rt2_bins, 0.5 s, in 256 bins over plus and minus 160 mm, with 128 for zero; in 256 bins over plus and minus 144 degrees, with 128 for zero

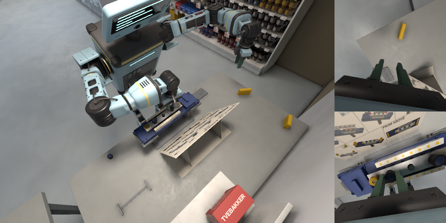R 442 -34 196, 0 0 -100, -15 -99 0, 28. L 500 459 247, 0 1 -100, 79 -61 -1, 36. Base. Camera 833 -331 887, -46 32 -83, 64 76 -7

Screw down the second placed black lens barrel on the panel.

0 128 128 127 128 128 95 254 128 128 128 128 128 128 173 128 128 128
